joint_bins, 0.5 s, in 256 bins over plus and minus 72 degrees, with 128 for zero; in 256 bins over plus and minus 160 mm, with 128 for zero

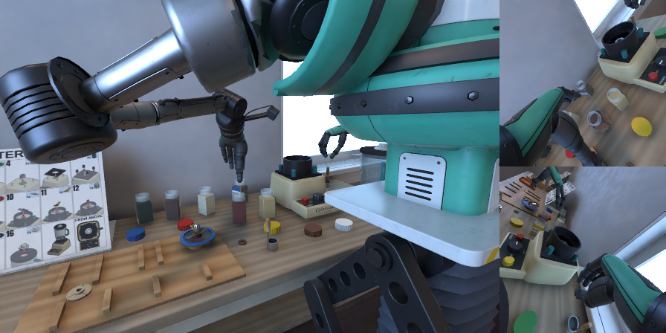R joints -61 139 14 78 -148 -45 -119, 539 -271 150, 12 24 -96, 42 87 26, 10, tips 15 35 124, 21 59 125, 4 60 125, -12 60 122, -27 62 109. L joints 45 61 -57 128 42 -66 43, 426 143 158, 0 0 -100, -93 36 0, 96, tips 15 20 118, 21 -113 121, 4 -114 120, -12 -115 117, -28 -112 97. Torso joints 335. Base. Camera -214 372 343, 90 -36 -24, -38 -92 -3

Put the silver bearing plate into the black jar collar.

128 128 128 128 128 128 128 26 128 128 128 128 128 128 128 128 128 128 128 128 128 128 128 113 161 126 128 144 170 101 255 128 128 128 128 128 128 128 128 128 128 128 128 128 128 128 128 128 128 128
